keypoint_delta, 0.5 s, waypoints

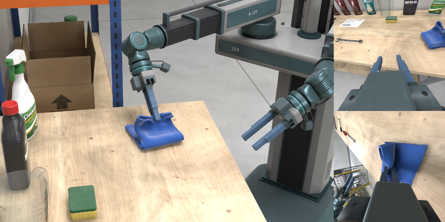R -17 828 1428, 29 71 -64, -30 70 65, 8. L 239 784 1240, -77 53 -36, -42 0 91, 42. Camera 1786, 1 49 87, 100 -2 0

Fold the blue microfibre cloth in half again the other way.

R495499509500504503502497497 L500500500500500500500500500
